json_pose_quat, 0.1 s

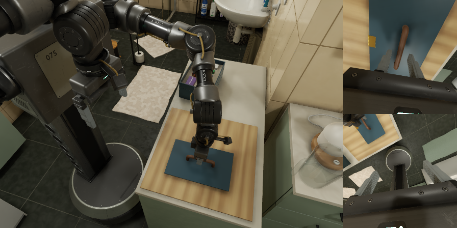R 371 -110 459, 0 0 -100, 0 -100 0, 110. L 576 94 71, -1 0 -100, 24 -97 -1, 40. Camera 692 -347 868, -32 56 -77, 86 51 0
{"right": {"position": [0.371, -0.110, 0.459], "rotation": [0.000, 1.000, 0.001, 0.000], "gripper": 0.110}, "left": {"position": [0.576, 0.094, 0.071], "rotation": [0.002, -0.993, -0.121, 0.002], "gripper": 0.040}}

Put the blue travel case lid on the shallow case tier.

{"right": {"position": [0.371, -0.109, 0.460]}, "left": {"position": [0.576, 0.094, 0.054], "rotation": [0.001, -0.993, -0.120, -0.001]}}
